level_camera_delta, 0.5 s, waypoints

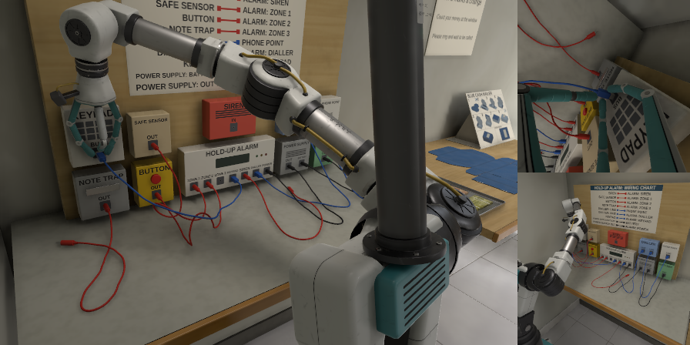R -362 296 787, -16 95 26, -49 -30 82, 23, tips 0 -19 167, 15 6 200, -16 7 200. Base. Camera 495, 2 39 92, 100 -5 0

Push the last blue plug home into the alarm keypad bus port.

R500500500500500500503t500500500i501503500m499502500 B500500500
